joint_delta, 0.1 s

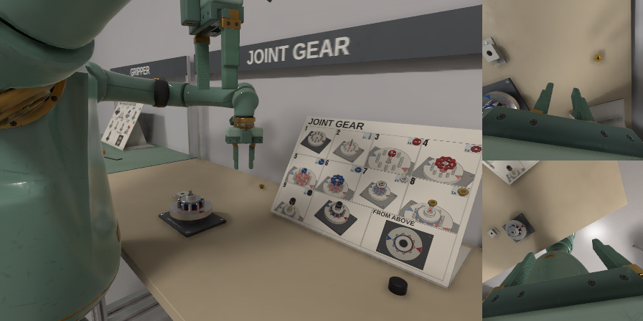R joints 131 35 -85 122 -92 117 -129, 312 -112 351, 0 0 -100, 0 -100 0, 110. L joints 89 43 -86 89 -129 107 87, 528 247 108, -1 -1 -100, 97 -25 -1, 36. Torso joints 333. Base. Camera 166 -532 338, 40 88 -24, 91 -41 0

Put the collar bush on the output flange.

R500500500500500500499500 L485445494332509455410500 B500500500
